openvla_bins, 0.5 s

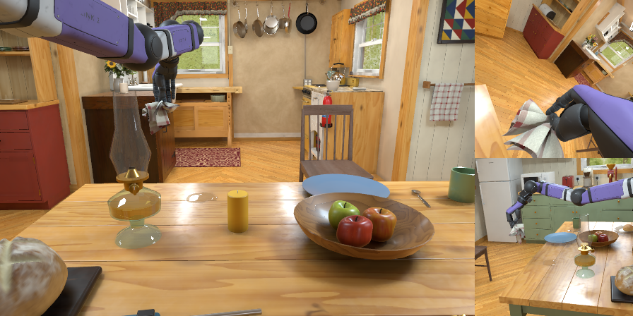R -254 -191 1106, 1 96 27, -45 -24 86, 0, tips 17 57 114, 27 63 123, 4 45 118, -12 52 120, -27 54 107. Base. Camera 390, -1 -97 -26

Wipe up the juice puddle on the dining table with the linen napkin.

128 128 128 128 128 128 0 128 128 128 128 128 128 128 128 128 128 128 128 128 128 128 80 11 159
